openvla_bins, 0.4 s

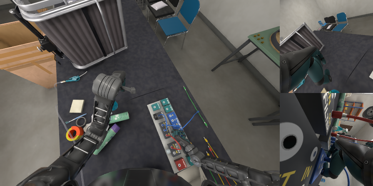R 317 302 781, 17 -65 74, -98 -18 7, 11, tips 17 28 106, 17 66 108, 7 44 73, -10 40 65. L -91 -46 528, 0 36 93, 0 93 -36, 11, tips 18 -28 106, 18 -65 107, 6 -43 75, -10 -41 66. Base. Head 0 69. Camera 895, 0 -36 -93

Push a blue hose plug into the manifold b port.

127 132 123 128 128 128 29 128 128 128 128 128 128 127 128 130 128 128 128 128 128 128 128 128 128 30 128 128 128 128 128 128 128 128 128 128 128 128 128 128 128 128 128
